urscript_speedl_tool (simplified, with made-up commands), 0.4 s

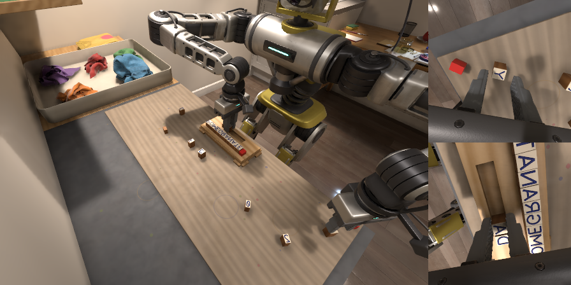R 63 463 511, 0 100 0, -78 0 -63, 19. L 293 444 162, 0 100 0, -99 0 -13, 32. Base. Camera 513, 1 73 68, 100 -2 0

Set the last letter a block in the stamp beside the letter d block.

right: speedl(in_tool([-0.003, 0.000, 0.000, 0.00, 0.00, 0.00]), a=5)
right: rq_move(255)
left: speedl(in_tool([0.000, 0.000, 0.000, 0.00, 0.00, 0.00]), a=5)
left: rq_move(181)
set_base([0.000, 0.000, 0.000])
